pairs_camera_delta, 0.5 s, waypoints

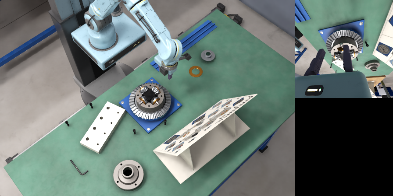R 98 -99 1527, 3 50 87, 66 64 -39, 50. Base. Camera 1453, -4 -49 -87

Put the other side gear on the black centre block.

position x=+144 y=-101 z=+91 rotation rx=+0.0 ry=+0.0 rz=-0.1 | base forward=+0 left=+0 turn_left=+0.0
